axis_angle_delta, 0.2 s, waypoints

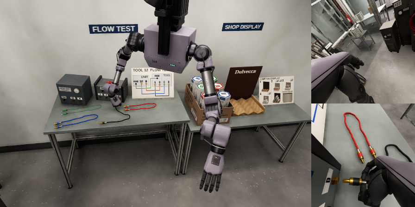R -87 -511 31, -34 -43 -84, 10 87 -49, 0, tips 14 34 108, 22 55 110, 5 44 66, -12 42 58, -27 39 53. L 593 425 350, 0 0 -100, -100 0 0, 96, tips 15 12 123, 26 -105 124, 5 -106 125, -16 -106 122, -40 -102 103. Base. Camera 1237 414 1191, -75 -30 -59, -39 92 3

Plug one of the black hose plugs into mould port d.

right position: -0.4 0.1 0.4; rotation: 0.22 -0.90 0.37 6.6; gripper: 0.0; thumb: 0.2 0.4 -0.2; index: 0.0 -0.5 -0.3; middle: 0.0 0.0 0.1; ring: 0.0 0.0 0.0; little: 0.0 0.0 0.0
left position: 0.0 0.0 0.0
base: 0.0 0.0 0.0
